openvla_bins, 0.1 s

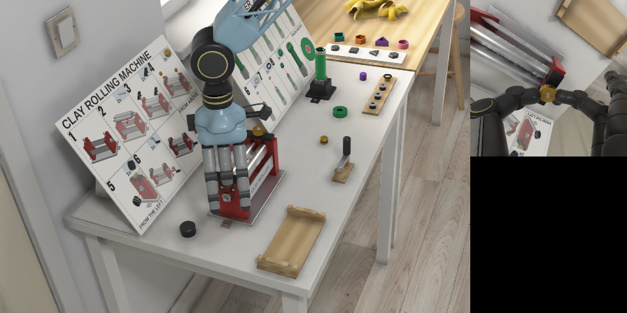R -18 37 1302, 8 81 58, 8 58 -81, 21, tips 0 -24 157, 30 99 175, 0 20 159, -30 95 176. Base. Camera 917, -9 -80 -59

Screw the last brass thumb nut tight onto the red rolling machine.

128 128 128 131 159 151 10 128 128 128 128 126 129 128 128 128 128 128 128 128 128 128
